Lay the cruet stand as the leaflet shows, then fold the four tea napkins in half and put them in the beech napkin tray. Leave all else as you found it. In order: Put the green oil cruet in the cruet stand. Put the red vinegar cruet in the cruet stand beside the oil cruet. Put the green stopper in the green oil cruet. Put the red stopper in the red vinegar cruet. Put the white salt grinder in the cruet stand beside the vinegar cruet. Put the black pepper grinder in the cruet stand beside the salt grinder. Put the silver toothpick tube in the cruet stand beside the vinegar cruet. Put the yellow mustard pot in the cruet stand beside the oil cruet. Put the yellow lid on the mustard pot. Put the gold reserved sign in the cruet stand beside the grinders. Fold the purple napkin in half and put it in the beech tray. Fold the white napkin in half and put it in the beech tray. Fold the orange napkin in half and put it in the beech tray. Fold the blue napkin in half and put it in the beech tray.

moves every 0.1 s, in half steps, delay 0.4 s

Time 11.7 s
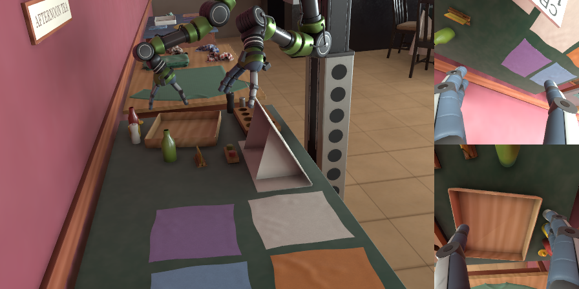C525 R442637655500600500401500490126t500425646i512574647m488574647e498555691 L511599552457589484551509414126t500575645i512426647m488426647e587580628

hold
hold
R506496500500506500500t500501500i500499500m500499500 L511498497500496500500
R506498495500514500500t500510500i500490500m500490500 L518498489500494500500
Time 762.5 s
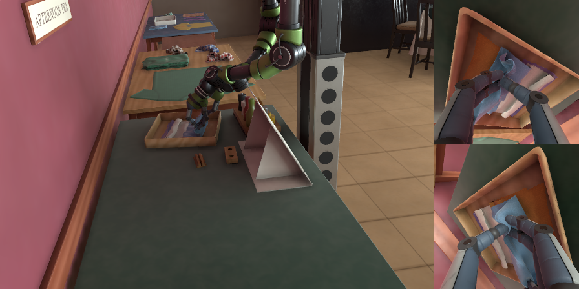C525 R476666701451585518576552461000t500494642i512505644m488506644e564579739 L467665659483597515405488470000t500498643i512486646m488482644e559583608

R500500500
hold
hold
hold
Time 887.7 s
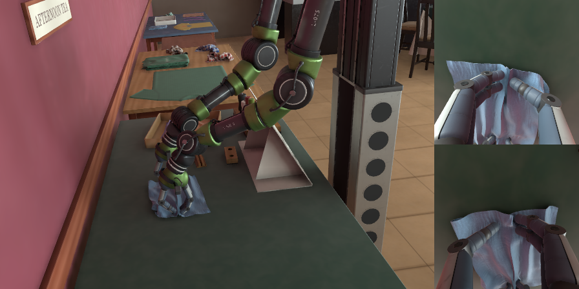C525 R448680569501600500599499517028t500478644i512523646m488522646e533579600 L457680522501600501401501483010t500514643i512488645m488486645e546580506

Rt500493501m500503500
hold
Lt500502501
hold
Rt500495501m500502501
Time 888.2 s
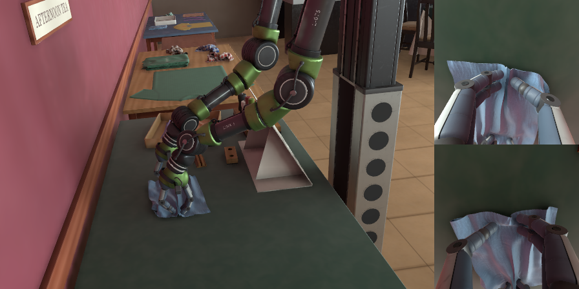C525 R448680569501600500599499517034t500474645i512525646m488525646e534579600 L457680522501600501401501483012t500515644i512487646m488485646e546580506

hold
Rt500503500i500496500m500496500 Lt500499500i500501500m500502500
Rt500504500m500495500 Lt500497499i500504499m500505499
Rt500504500i500495500 Lt500494498i500506498m500506498
Rt500505500i500495500m500495500 Lm500506498
Ri500495500m500495500 Li500504499
Rt500505500i500495500m500495500 Lt500497499
Rt500501500i500495500m500495500 Li500503500m500502500
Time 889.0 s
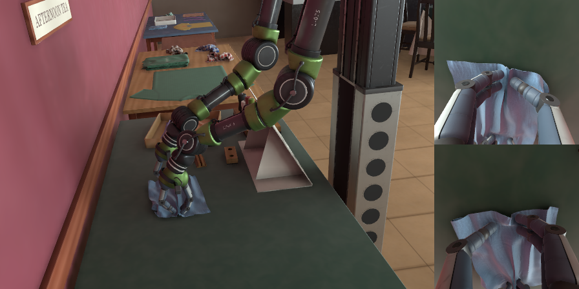C525 R448680569501600500599499517029t500475645i512522646m488522647e533579600 L457680522501600501401501483007t500513644i512489645m488488645e546580506

Ri500495500m500495500
Rt500499500i500495500m500495500 Lt500498500m500502500
Ri500495500m500495500 Li500503499
Ri500495500m500495500 Lt500497499
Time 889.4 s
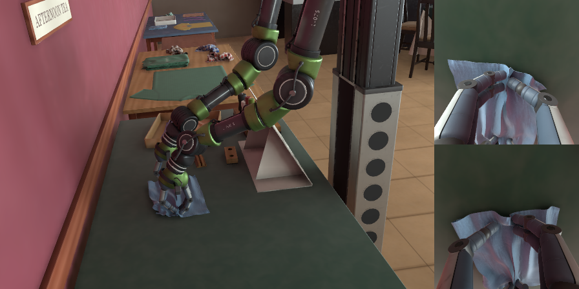C525 R448680569500600500599500517023t500477646i512517647m488517647e533580600 L457681522501600501401501483001t500509643i512492645m488491644e546580506

Ri500495500m500495500 Lm500502499
Ri500495500m500495500 Lt500496499i500504499
Ri500495500m500494500 Lt500497499
Ri500495500m500498500
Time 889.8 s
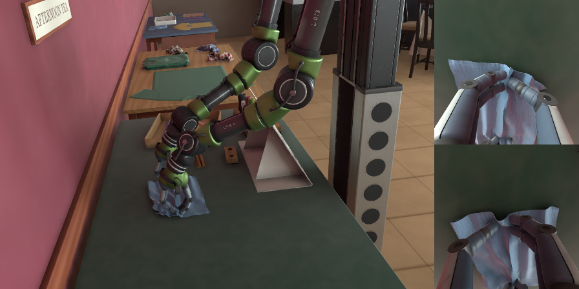C525 R448680569501600500599499517018t500476646i512511647m488511647e534580600 L457680522501600501401501483000t500509643i512492645m488492645e546580506

Ri500494500m500499499 Lt500496499m500503500
Ri500494500
Rt500504499i500498499m500495499
Rt500508498i500495497m500493498 Li500504499m500504499
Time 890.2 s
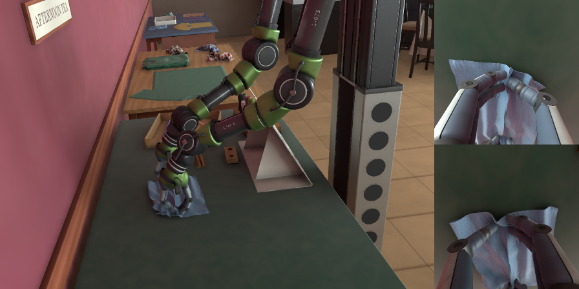C525 R448680569501600500599499517015t500476646i512506647m488509648e534580600 L457680522501600501401501483000t500509643i512493645m488492645e546580506

Rt500510497i500494496m500491497
Ri500494497 Lt500495498
Rm500494498 Li500505498
Rt500503499i500497499
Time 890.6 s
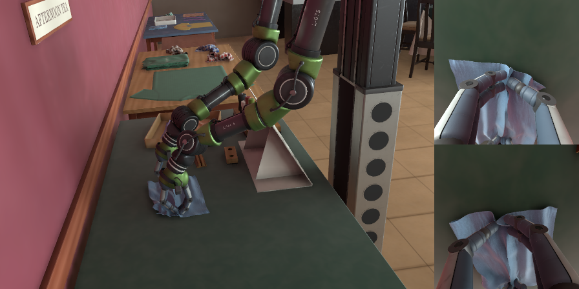C525 R449680569501600500599499517010t500478645i512504647m488507647e534580600 L457680522501600501401501483000t500509644i512493645m488492646e546580506

Rm500497499
hold
Ri500497499
hold
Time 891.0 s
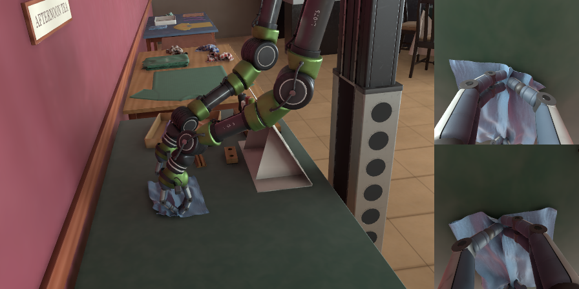C525 R448680569501600500599499517000t500486643i512499644m488499644e533579600 L457680522501600501401501483000t500509644i512492645m488493646e546580506

hold
Rt500505499i500495498m500497499 Lt500493497i500507498m500505498
Rt500511496i500491496m500492497 Lt500488494i500511496m500510496
Rt500513495i500489495m500491496 Lt500485493i500513495m500511495
Rt500513494i500488494m500491496 Lt500485492i500513494m500512494
Rt500513494
Ri500488494
Rt500514494 Lm500511495
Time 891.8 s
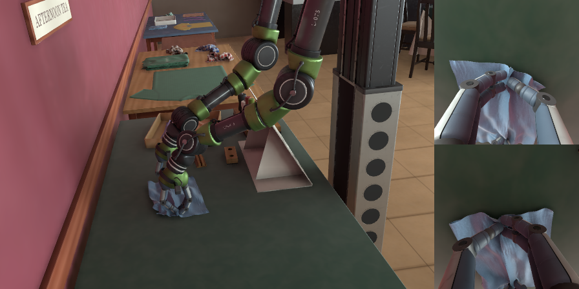C525 R448680569501600500599499517000t500486643i512499645m488497644e533579600 L457680522501600501401501483000t500509644i512493646m488493645e546580506

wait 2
R502498501 L502498501
R502494501 L502496501
R502492501m500492496 L502492501
R502488501 L502488501
R502484499 L502482501
R502478499m500492496 L502480501
R503474497i500487493 L501474502
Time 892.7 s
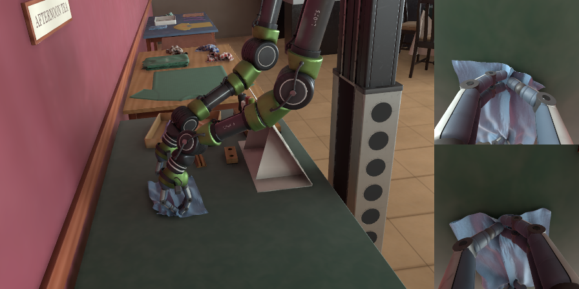C525 R448680569501600500599499517000t500487643i512498645m488496644e534580601 L457680522501600501401501483000t500509644i512493645m488493645e546580506

R502472499 L501474502
R502472499 L501472502
R501476498 L501474502
R502480499 L502480501
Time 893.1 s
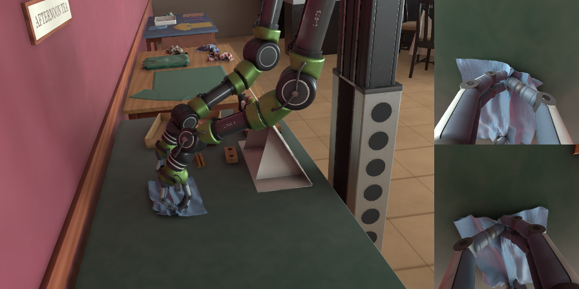C525 R448677569501600500599499517000t500488643i512499645m488494643e535580601 L457678522501600501401501483000t500508643i512494645m488494645e547581505

R502486501 L502484501
hold
Ri500487493
hold
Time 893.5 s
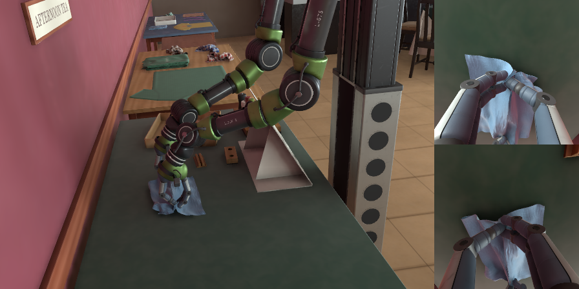C525 R448673568501600500599499517000t500488643i512499646m488494643e537581602 L457673522501600501401501483000t500507643i512494645m488494645e550581505

hold
hold
hold
hold
hold
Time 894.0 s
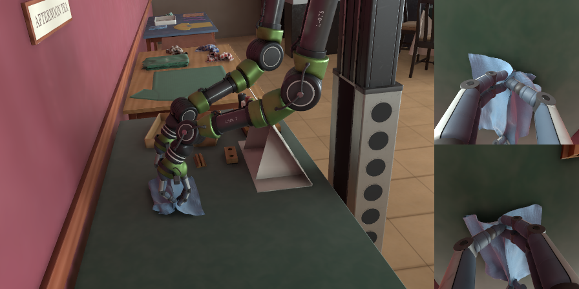C525 R449672568501600500599499517000t500489643i512499646m488494643e538581602 L457672522501600501401501483000t500507643i512494645m488494645e550581505

hold
hold
hold
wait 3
Rt500512495
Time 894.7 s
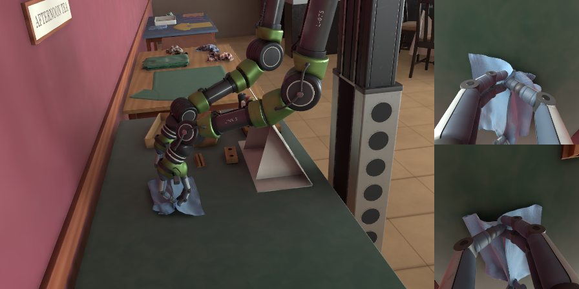C525 R448672568501600500599499517000t500489642i512499646m488494643e538581602 L457672522501600501401501483000t500507643i512494645m488494645e550581505

Rm500493496
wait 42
R502492499 L502492501
R502482499 L502484501
R502470499 L502472501
R502460501 L502462501
R502450501 L502450501
R502444501 L502442499
R502438501 L502436501
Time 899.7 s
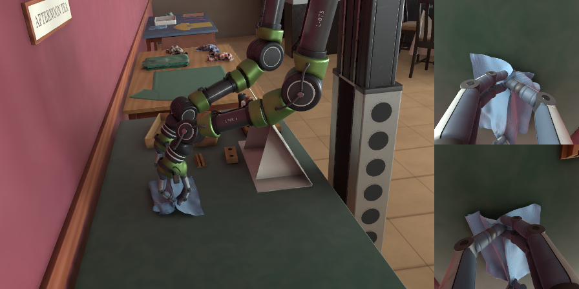C525 R448671568501600500599499517000t500489642i512498646m488494643e538581602 L457671522501600501401501483000t500507643i512494645m488494645e551581505

R502434501 L502432501
R502430501 L502432501
R502430501 L502432501
R502434501 L502434501
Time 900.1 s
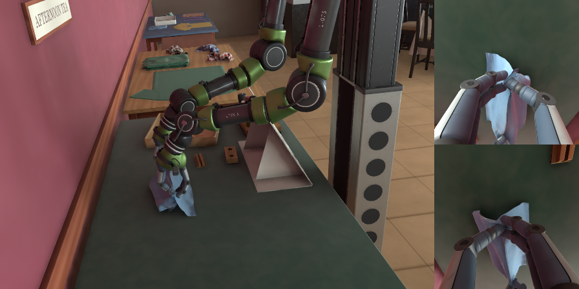C525 R449663568501600500599499517000t500489642i512498646m488494643e541581604 L457663522501600501401501483000t500507643i512494645m488494645e553582504

R502438501 L502438501
R502446501 L502446501
R502454499 L502456499
R502466499 L502466499
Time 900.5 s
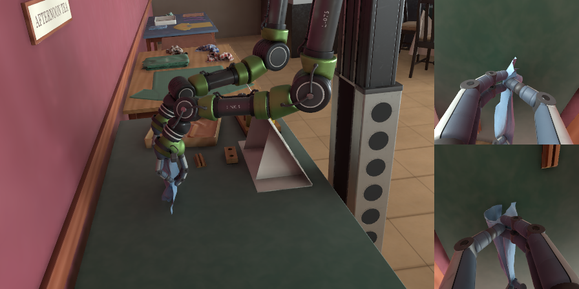C525 R448653568501600500599499517000t500489642i512498646m488494643e544582605 L457653522501600501401501483000t500507643i512494645m488494645e556582503

R502478499 L502476499
R500488500
R502494501
hold
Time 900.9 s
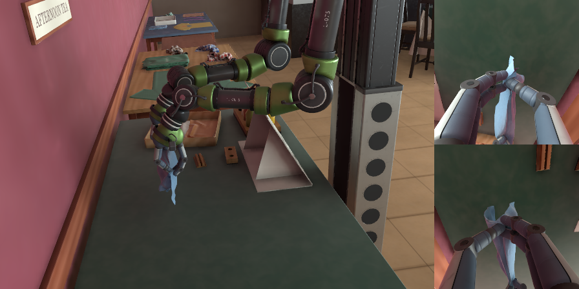C525 R449644568501600500599499517000t500489642i512498646m488494643e545582605 L457644522501600501401501483000t500507643i512494645m488494645e557582503

hold
hold
hold
hold
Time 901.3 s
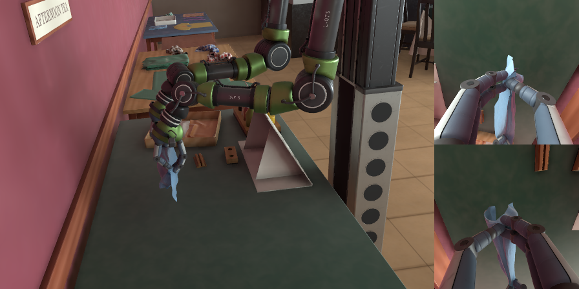C525 R448642568501600500599499517000t500489642i512498646m488494643e545582605 L457642522501600501401501483000t500507643i512494645m488494645e557582503

hold
hold
hold
hold
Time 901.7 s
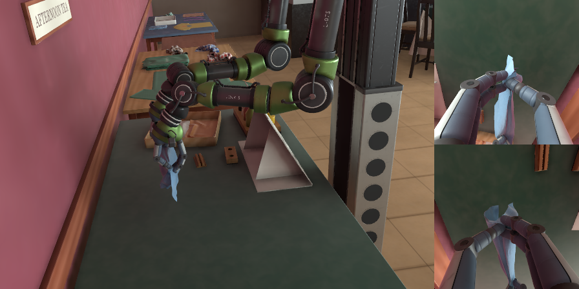C525 R449642568501600500599499517000t500489642i512498646m488494643e545582605 L457642522501600501401501483000t500507643i512494645m488494645e557582503

hold
hold
hold
hold
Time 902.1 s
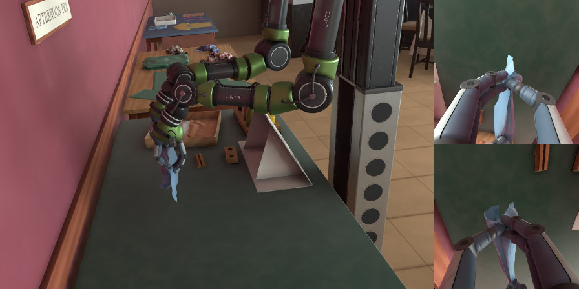C525 R449642568501600500599499517000t500489642i512498646m488494643e545582605 L457642522501600501401501483000t500507643i512494645m488494645e557582503

hold
hold
hold
hold
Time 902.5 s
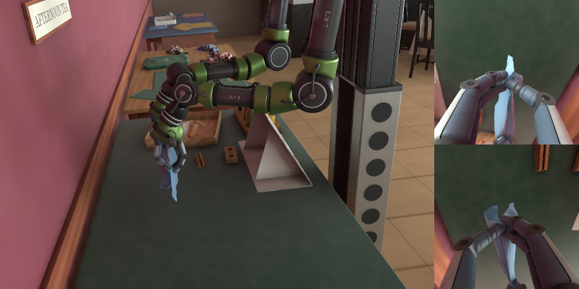C525 R449642568501600500599499517000t500489642i512498646m488494643e545582605 L457642522501600501401501483000t500507643i512494645m488494645e557582503

hold
hold
hold
hold
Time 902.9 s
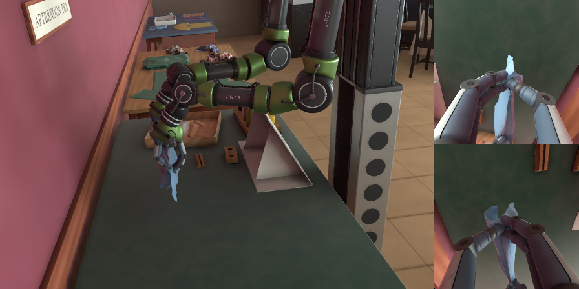C525 R449642568501600500599499517000t500489642i512498646m488494643e545582605 L457642522501600501401501483000t500507643i512494645m488494645e557582503

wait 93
B500499500
B500494500
B500485500
L501498504 B500476500
B500467500
B499460500
B499452501
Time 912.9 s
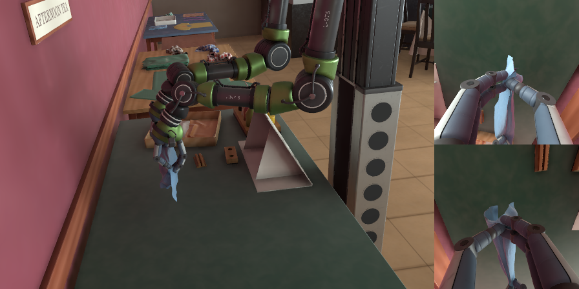C525 R448642569501600501599499517000t500489642i512498646m488494643e545582608 L457642523501600501401501483000t500507643i512494645m488494645e557582505

B500446501
R502498501 B500441500
B499437500
B499433500
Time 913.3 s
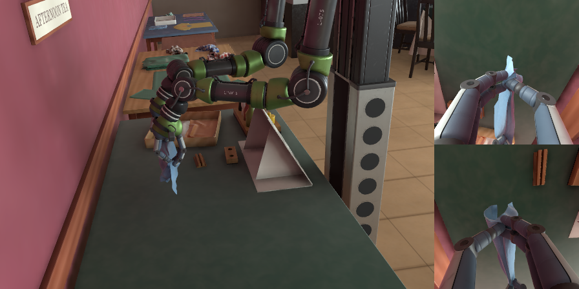C525 R447642584501600500599499517000t500489642i512498646m488494643e543582623 L455642538501600501401501483000t500507643i512494645m488494645e556582521

B500430501
B500429501
B499430501
B499431500
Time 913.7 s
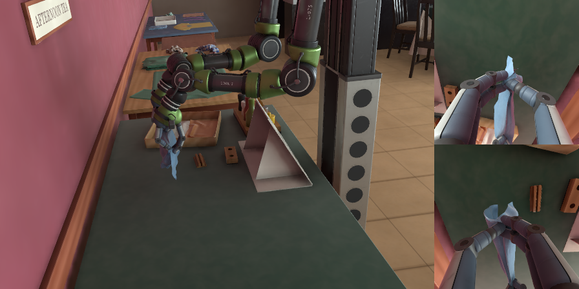C525 R445642604501600500599499517000t500489642i512498646m488494643e542582642 L454642558501600501401501483000t500507643i512494645m488494645e554582539

B499434500
B500437500
B500442500
B500448500
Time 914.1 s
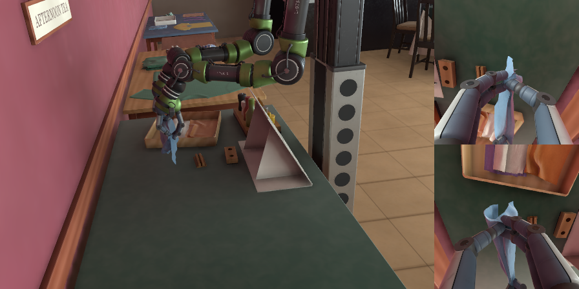C525 R442642633501600500599499517000t500489642i512498646m488494643e539582670 L451642587501600501402501483000t500507643i512494645m488494645e552582568

B499455501
B500462501
B500469500
B500478500
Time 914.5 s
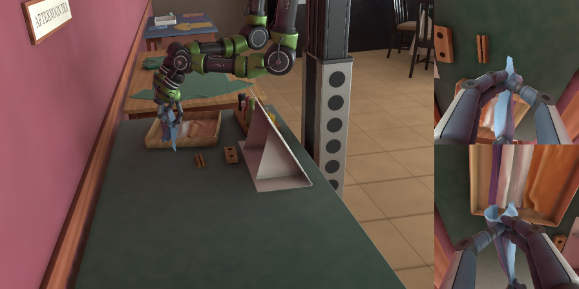C525 R440642659501600500599499517000t500489642i512498646m488494643e536582696 L449642613501600500401501483000t500507643i512494645m488494645e549582594

B499487500
hold
hold
hold
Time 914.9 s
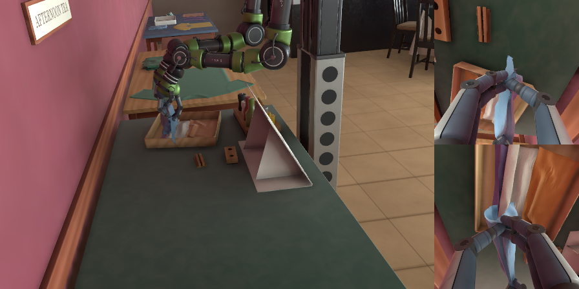C525 R438642677501600500599499517000t500489642i512498646m488494643e535582714 L447642631501600500402501483000t500507643i512494645m488494645e548582612

hold
hold
hold
hold
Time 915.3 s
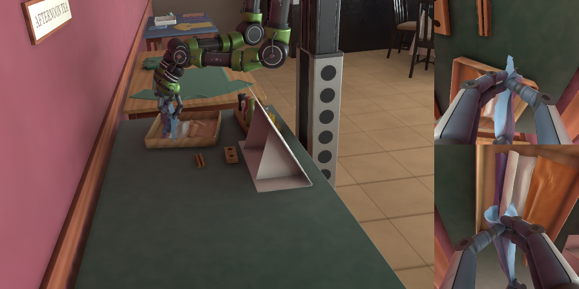C525 R439642678501600500599499517000t500489642i512498646m488494643e535582716 L447642632501600501402501483000t500507643i512494645m488494645e548582613

hold
hold
hold
hold
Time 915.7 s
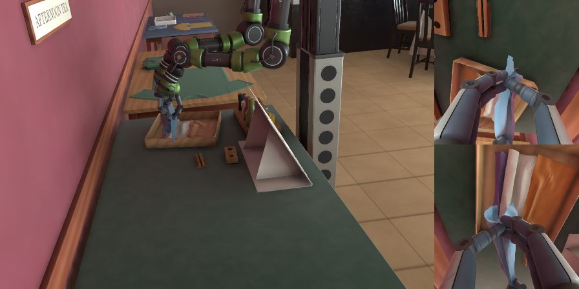C525 R438642678501600500599499517000t500489642i512498646m488494643e535582716 L447642632501600501402501483000t500507643i512494645m488494645e548582613

hold
hold
hold
hold
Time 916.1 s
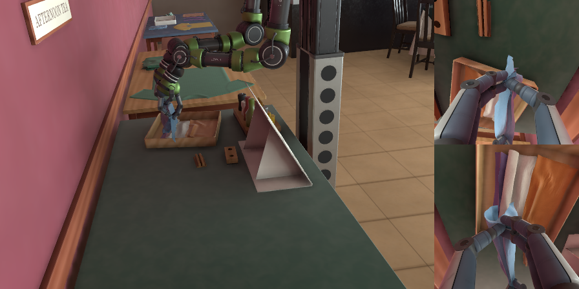C525 R438642678501600500599499517000t500489642i512498646m488494643e535582716 L447642632501600501402501483000t500507643i512494645m488494645e548582613

hold
hold
hold
hold
hold
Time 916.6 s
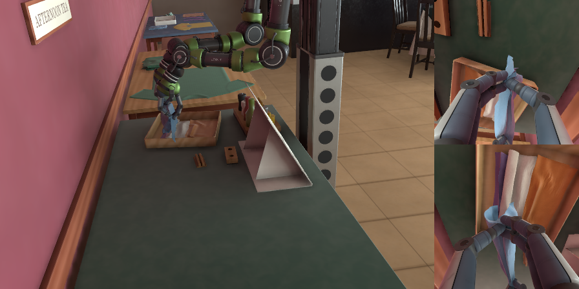C525 R438642678501600500599499517000t500489642i512498646m488494643e535582716 L447642632501600501402501483000t500507643i512494645m488494645e548582613

hold
hold
hold
hold
hold
hold
Rt500512495
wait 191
R510498503 L507498504
R517498507 L515498506
R528498512501502498500 L526498512501502498500
R535498517501502496500m500492496 L535498517501502496500
R540496520 L538496520501502496500
R544496521501502496500 L540498520501502496500
R544498521501502496500 L540498520501502496500
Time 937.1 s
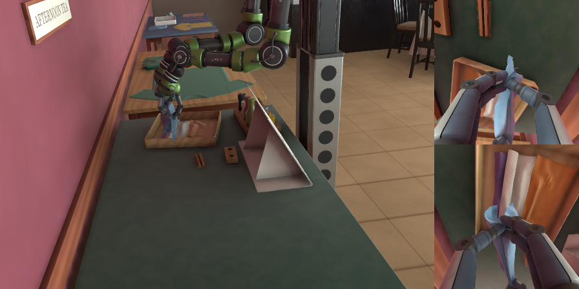C525 R439642679501600500599499517000t500490643i512498646m488495643e535582716 L448642633501600501402501483000t500507643i512494645m488494645e548582613

R544498519501502496500 L540498520501502496500
R544498519501502496500 L540498520501502496500
R544498519501502496500 L541498518501502496500
R544498519501504496500 L541498518502502494500
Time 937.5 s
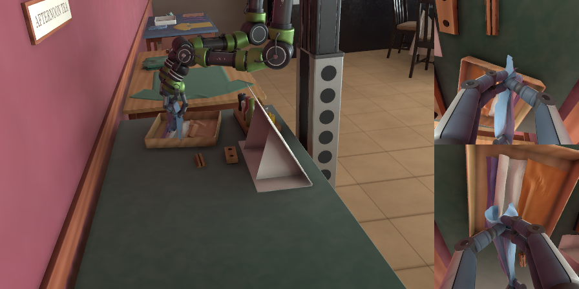C525 R445642681503600501599497516000t500490643i512498646m488495643e540583718 L453642635503600501401503484000t500507643i512494645m488494645e552583613

R544498519501504496500 L541496518
R544498519501504496500 L541498518501504496500
R544498519500502494500 L540498520501504496500
R544498519 L540498520501504496500
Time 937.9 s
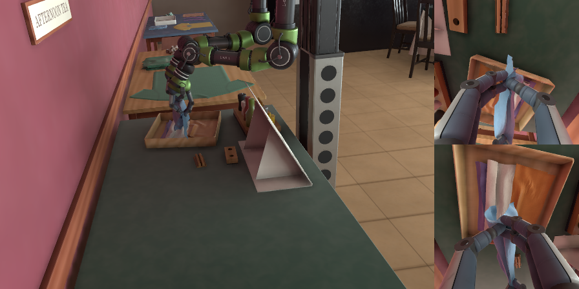C525 R452642685505600501599495515000t500489643i512498646m488494644e546583720 L459642639505600502401505485000t500507643i512494645m488494645e555583611

R546498520502502494500 L541498518500502494500
R544498519501504496500 L541500518500502494500
R546498520501504496500 L541498518501504496500
R544498519501504496500 L540500520501504496500
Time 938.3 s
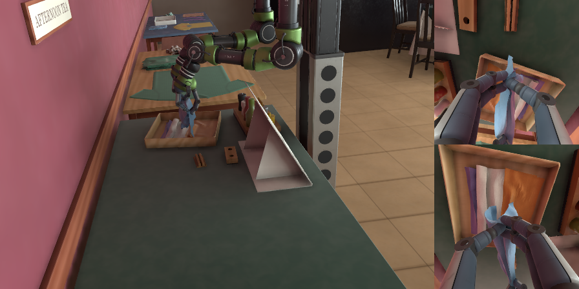C525 R458642688507600501599493513000t500489643i512498646m488494644e552583723 L465642642507600502401507487000t500507643i512494645m488494645e559583610

R546500522501502496500 L541500518501504496500
R544500521501504496500 L540500520
R546500522501504496500 L540498520501504496500
R546498520501504496500 L540498520502504494500
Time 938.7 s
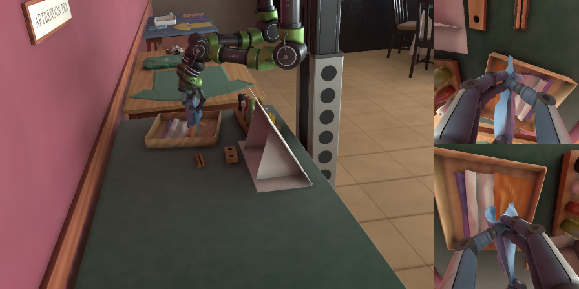C525 R466641691510599502599490511000t500489643i512498646m488494644e559582726 L472641645510599502401510488000t500507643i512494645m488494645e562583608

R546498520500504494500 L541500518
R546498520 L541500518502504494500
R544498519500504494500 L541500518
R547498518 L539498518501504496500
